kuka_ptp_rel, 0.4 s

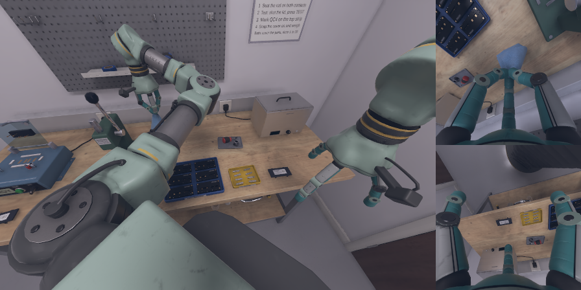R joints 106 24 -79 117 -112 122 144, 378 -63 297, 0 0 -100, 0 100 0, 142, tips 0 -82 147, 71 41 147, -71 41 147. L joints 90 11 69 90 -31 -145 -95, 384 573 257, 0 0 -100, -60 80 0, 0, tips 0 8 147, 4 -3 147, -9 -4 147. Torso joints 460. Camera 94 47 597, 57 39 -72, 56 -83 0

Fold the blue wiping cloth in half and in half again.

L: PTP_REL {A1 1.30, A2 -0.38, A3 1.65, A4 0.27, A5 -4.39, A6 3.79, A7 12.25}
L: GRIP(10.8)
